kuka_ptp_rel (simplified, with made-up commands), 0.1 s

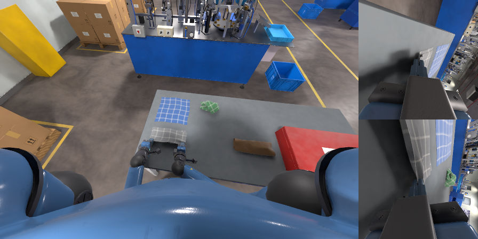R joints -59 -15 104 -50 -71 -14, 387 -22 827, 78 -11 -61, 61 -8 79, 2. L joints 1 -30 113 12 -32 75, 418 196 826, 78 -10 -61, 61 -8 79, 2. Torso joints 705. Base. Head 0 58. Camera 99 0 1617, 53 0 -85, 0 -100 0

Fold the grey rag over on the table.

R: PTP_REL {A1 -0.05, A2 -0.04, A3 0.05, A4 -0.02, A5 -0.03, A6 0.04}
R: GRIP(0.0)
L: PTP_REL {A1 -0.03, A2 -0.05, A3 0.05, A4 -0.04, A5 0.03, A6 0.05}
L: GRIP(1.4)
